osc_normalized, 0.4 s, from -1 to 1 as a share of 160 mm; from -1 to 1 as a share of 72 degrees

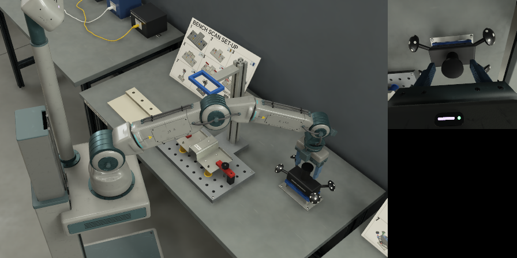R 751 -143 145, 0 0 -100, 37 -93 0, 75. Base. Camera 4 -1141 1504, 21 68 -70, 96 -28 2

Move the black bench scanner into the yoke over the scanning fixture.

[-0.001, 0.000, -0.006, 0.000, 0.000, 0.000, 0.37, 0.000, 0.000, 0.000]
